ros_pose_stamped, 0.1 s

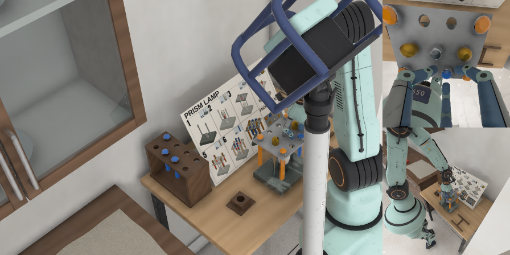R 298 -112 982, -1 0 -100, -32 -95 0, 39, tips 0 -28 146, 24 14 146, -24 13 147. Base. Camera -539 819 2231, 61 -38 -70, -59 -80 -9
pose: {position: {x: 0.2978, y: -0.1125, z: 0.9817}, orientation: {x: 0.987, y: -0.163, z: -0.003, w: 0.000}}
gripper: {position: 0.0390}
thumb: {thumb_x: 0.0000, thumb_y: -0.0276, thumb_z: 0.1464}
index: {index_x: 0.0237, index_y: 0.0139, index_z: 0.1465}
middle: {middle_x: -0.0240, middle_y: 0.0135, middle_z: 0.1468}
base: {forward: 0.0000, left: 0.0000, turn_left: 0.000}

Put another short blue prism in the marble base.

pose: {position: {x: 0.3100, y: -0.0945, z: 1.0047}, orientation: {x: 0.987, y: -0.163, z: -0.003, w: 0.000}}
gripper: {position: 0.0395}
thumb: {thumb_x: 0.0000, thumb_y: -0.0272, thumb_z: 0.1465}
index: {index_x: 0.0243, index_y: 0.0140, index_z: 0.1466}
middle: {middle_x: -0.0238, middle_y: 0.0135, middle_z: 0.1468}
base: {forward: -0.0001, left: 0.0000, turn_left: 0.000}
